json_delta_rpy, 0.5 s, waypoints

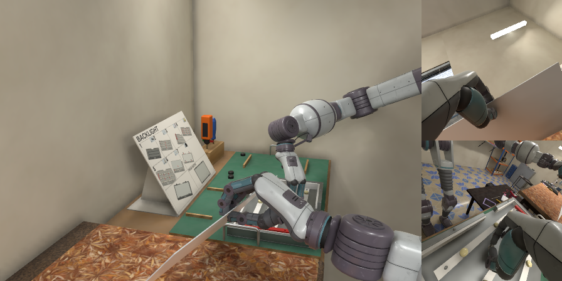R 556 -67 20, 5 -11 -99, -38 92 -12, 0, tips 24 43 133, 28 71 134, 9 56 79. L 621 520 252, 84 -22 -50, -48 12 -87, 0, tips 21 -46 152, 29 -62 153, 7 -63 153. Base. Camera 444 1195 599, 30 -91 -28, -95 -31 -1

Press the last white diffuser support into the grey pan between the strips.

{"right": {"position": {"x": 0.0, "y": -0.5, "z": -0.1}, "rotation": {"roll": -0.1, "pitch": 0.0, "yaw": -0.2}, "thumb": {"thumb_x": 0.7, "thumb_y": 6.1, "thumb_z": -1.5}, "index": {"index_x": 0.2, "index_y": -3.8, "index_z": -1.6}, "middle": {"middle_x": 0.0, "middle_y": 0.0, "middle_z": -0.1}}, "left": {"position": {"x": 1.5, "y": 0.0, "z": -0.3}, "rotation": {"roll": 0.1, "pitch": 0.1, "yaw": 0.0}, "thumb": {"thumb_x": 3.1, "thumb_y": -24.2, "thumb_z": -10.0}, "index": {"index_x": 0.3, "index_y": 20.1, "index_z": -10.0}, "middle": {"middle_x": -0.7, "middle_y": 8.2, "middle_z": -4.0}}, "base": {"forward": 0.3, "left": 0.4, "turn_left": 0.0}}
